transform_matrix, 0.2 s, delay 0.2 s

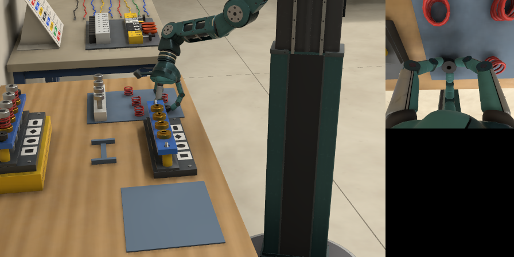R 20 -450 863, 0 -1 -100, -98 18 0, 27, tips 0 -24 151, 18 10 150, -18 10 150. Base. Camera 1895 69 1627, -89 -20 -40, -22 98 -1
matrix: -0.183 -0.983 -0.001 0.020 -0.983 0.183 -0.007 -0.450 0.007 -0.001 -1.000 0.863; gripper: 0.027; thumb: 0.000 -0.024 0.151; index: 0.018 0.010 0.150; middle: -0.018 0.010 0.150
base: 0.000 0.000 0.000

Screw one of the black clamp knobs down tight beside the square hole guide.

matrix: -0.183 -0.983 -0.001 0.020 -0.983 0.183 -0.007 -0.450 0.007 -0.001 -1.000 0.872; gripper: 0.012; thumb: 0.000 -0.017 0.149; index: 0.010 0.006 0.147; middle: -0.009 0.005 0.147
